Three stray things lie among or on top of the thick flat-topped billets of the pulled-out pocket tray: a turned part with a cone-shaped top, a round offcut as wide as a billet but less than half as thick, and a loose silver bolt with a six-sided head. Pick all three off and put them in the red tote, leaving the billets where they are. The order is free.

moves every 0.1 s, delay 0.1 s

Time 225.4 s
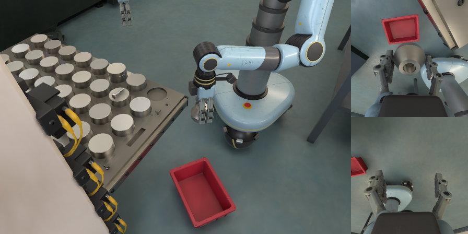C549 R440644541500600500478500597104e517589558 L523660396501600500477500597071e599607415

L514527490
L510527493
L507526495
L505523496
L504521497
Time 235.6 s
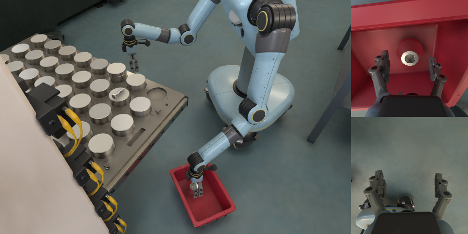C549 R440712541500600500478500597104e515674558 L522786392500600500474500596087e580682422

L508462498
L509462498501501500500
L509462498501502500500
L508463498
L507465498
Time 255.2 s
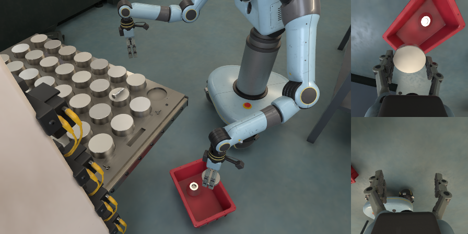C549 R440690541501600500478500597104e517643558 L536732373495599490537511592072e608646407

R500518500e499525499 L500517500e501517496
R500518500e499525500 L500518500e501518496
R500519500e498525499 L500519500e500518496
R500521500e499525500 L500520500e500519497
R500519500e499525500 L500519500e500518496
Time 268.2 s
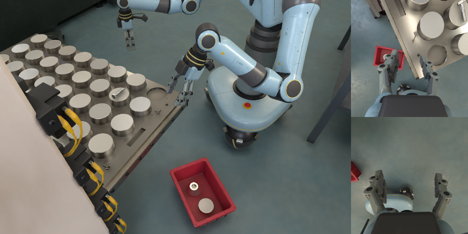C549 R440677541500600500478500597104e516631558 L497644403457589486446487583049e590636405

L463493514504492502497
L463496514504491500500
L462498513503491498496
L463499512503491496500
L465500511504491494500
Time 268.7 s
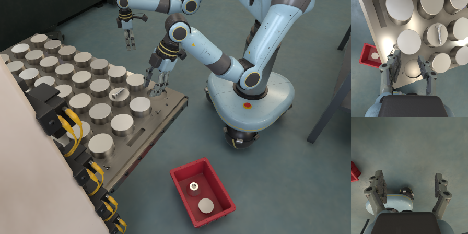C549 R439677541500600500478500597104e516631558 L476642411460591487434482573041e563640427

L468501509505492492500
L470502508506492491500
L473503508506493490500
L475503507505494489500
L478503505505494490500
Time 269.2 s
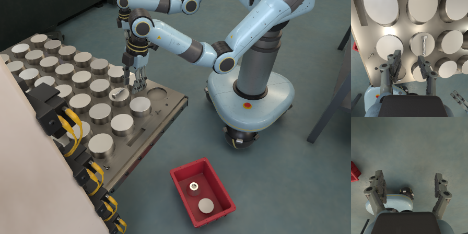C549 R440677541500600500478500597104e516631558 L460643416478597492422488561041e541628436

L481503504505494491500
L484503503504495491500
L486503502503496492500
L488502502503496494500
L492502502502497496500
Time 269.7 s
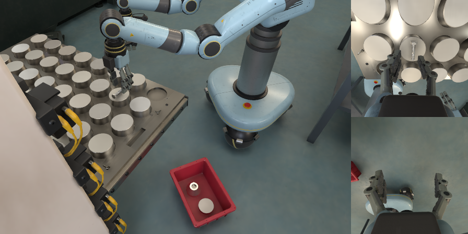C549 R440677541500600500478500597104e516631558 L450645418496600498415498553041e527612436

L495501501501498498500
L498500500501499499500
L499499500
hold
hold
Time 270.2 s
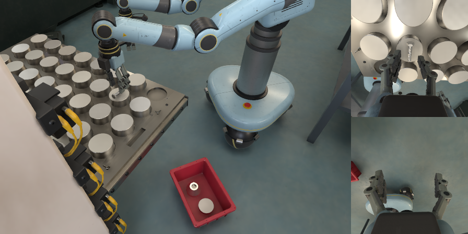C549 R440677541500600500478500597104e516631558 L448645418500600500414500550041e524606436

L501502500
L501504500500500500496
L500506500
L500507500500500500495
L500509500
L500510501499500500497
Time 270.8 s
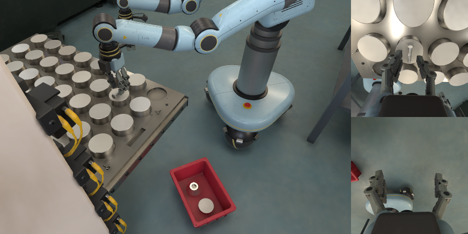C549 R439677541500600500478500597104e516631558 L448648418500600500414500550034e524607436

L500509501
L500507501
L501505500
L501504500
L500503500500500500497
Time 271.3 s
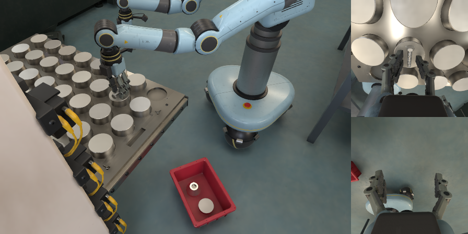C549 R440677541500600500478500597104e516631558 L448652418500600500414500550031e525608436

hold
hold
L501503499500500500493
hold
L501503500500500500494
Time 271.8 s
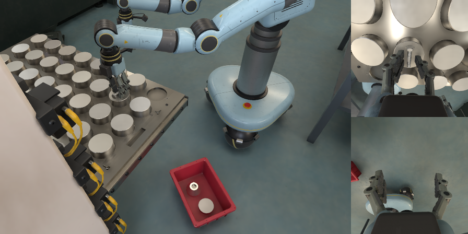C549 R440677541500600500478500597104e516631558 L448652418500600500414500551024e524608436

hold
hold
hold
L501503500500500500493
hold
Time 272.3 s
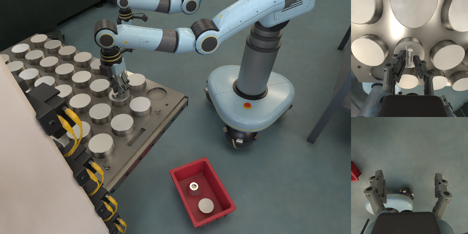C549 R440677541500600500478500597104e516631558 L448652418500600500414500551017e525608436

L500502500500500500493
L500502500500500500494
L500502500500500500495
L500502500500500500495
L500502500500500500495
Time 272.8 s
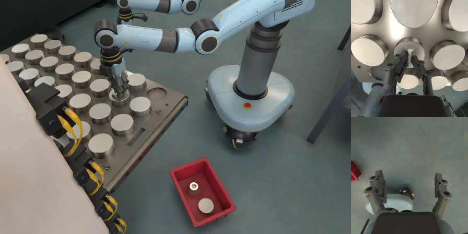C549 R440677541500600500478500597104e516631558 L448652418500600500414500551009e524608436

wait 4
L500501500
L500499500
L500495500
L500490501
L502485501500500501500
L504483500499500502500
L509487498498501504500
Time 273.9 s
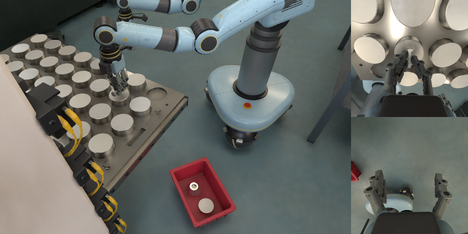C549 R439677541500600500478500597104e516631558 L448649419499600500414500551009e524608436

L514492496498502507500
L518496495497502509500
L520496494496502509500
L523497493496503510500
L525498493496503510500
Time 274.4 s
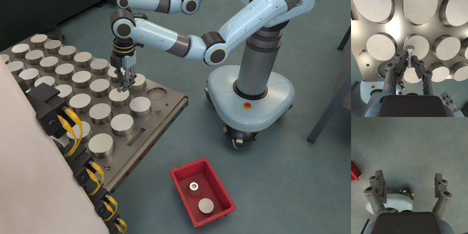C549 R440677541500600500478500597104e516631558 L455644417486599495416491553009e534621436

L527499493496503510500
L528499492496503510500
L529499491496504510500
L530499490496504509500
L532499490496504508500
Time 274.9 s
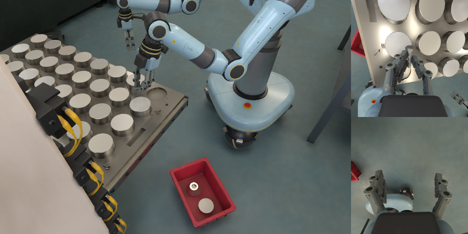C549 R439677541500600500478500597104e516631558 L470643413466593489422479559009e553636433

L534499490496504506500
L535500489497504503500
L536501488497503500500
L537504487497503499500
L537507487497504498500
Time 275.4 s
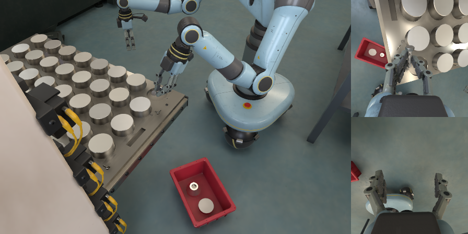C549 R440677541500600500478500597104e516631558 L487643407457589485429476566009e575641419

L536509487498504498500
L536509487498503497500
L535511486498503497500
L534513486498504497500
L533516487499504496500
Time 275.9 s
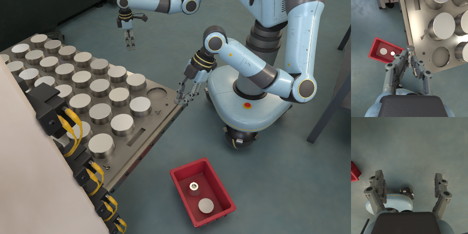C549 R440677541500600500478500597104e516631558 L507648400459590483432483571009e601631398

L530518487500504495500
L526522488501504494500
L522526489502504492500
L519529491503503491500
L517530492504502490500
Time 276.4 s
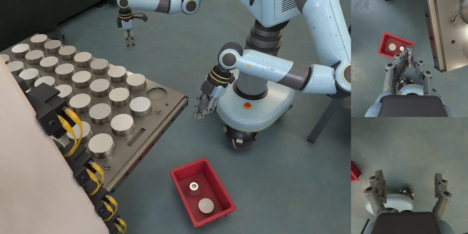C549 R440677541500600500478500598104e516631558 L521659394467593486437489576009e617610382

L516530493503502490500
L514530493503502490500
L513531494503502491500
L511532494503502492500
L510533495502502493500
